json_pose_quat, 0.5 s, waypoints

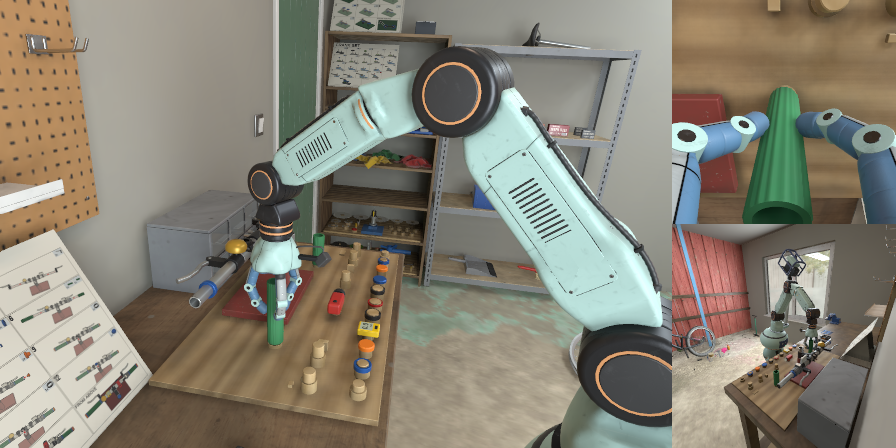R 490 -194 976, 1 0 -100, 48 88 0, 25, tips 0 -21 146, 17 9 146, -19 11 146. Base. Camera 251 492 1410, 17 -93 -34, -98 -20 5
{"arm": {"position": [0.490, -0.194, 0.976], "rotation": [0.004, 0.249, 0.968, -0.001], "gripper": 0.025, "thumb": [0.000, -0.021, 0.146], "index": [0.017, 0.009, 0.146], "middle": [-0.019, 0.011, 0.146]}, "base": [0.000, 0.000, 0.000]}

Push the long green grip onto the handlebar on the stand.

{"arm": {"position": [0.491, -0.180, 1.016], "rotation": [-0.028, 0.236, 0.971, -0.037], "gripper": 0.011, "thumb": [0.000, -0.003, 0.136], "index": [-0.006, -0.003, 0.132], "middle": [0.006, -0.004, 0.131]}}
